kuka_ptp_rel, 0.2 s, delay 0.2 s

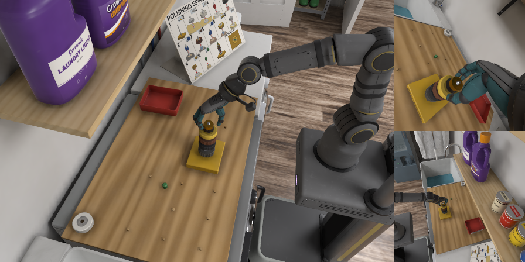R joints -18 3 -12 112 19 32 -29, 490 90 183, -2 0 -100, 93 38 -2, 42, tips 12 12 104, 20 66 105, 6 67 105. Torso joints 539. Base. Camera 400 723 902, 13 -63 -76, -97 -23 3

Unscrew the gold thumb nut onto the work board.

PTP_REL {A1 -4.13, A2 2.55, A3 1.12, A4 -2.78, A5 -16.56, A6 10.27, A7 32.76}
GRIP(42.3)
